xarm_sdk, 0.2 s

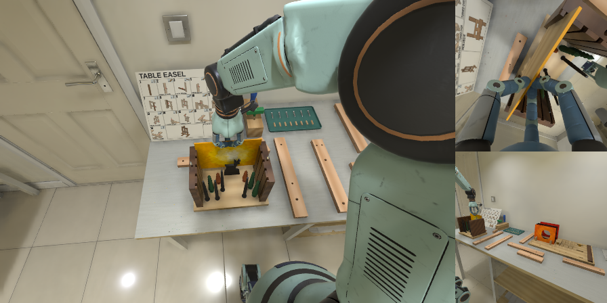R 408 230 228, 5 -1 -100, -99 -11 -4, 0, tips 0 -10 144, 6 4 142, -5 5 143. Base. Camera 40 213 742, 54 3 -84, 5 -100 0
arm.set_servo_cartesian([408.1, 229.8, 228.4, -177.4, -0.7, -83.9])
arm.set_gripper_position(2)
arm.move_thumb(0.0, -10.2, 144.3)
arm.move_index(5.7, 4.5, 142.5)
arm.move_middle(-5.2, 4.7, 142.7)
base.move(0.0, 0.0, 0.0)

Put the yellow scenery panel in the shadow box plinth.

arm.set_servo_cartesian([408.2, 229.7, 223.1, -177.4, -0.7, -83.9])
arm.set_gripper_position(0)
arm.move_thumb(0.0, 2.6, 137.2)
arm.move_index(-7.1, -4.4, 133.3)
arm.move_middle(7.3, -3.8, 133.8)
base.move(0.1, -0.1, 0.0)
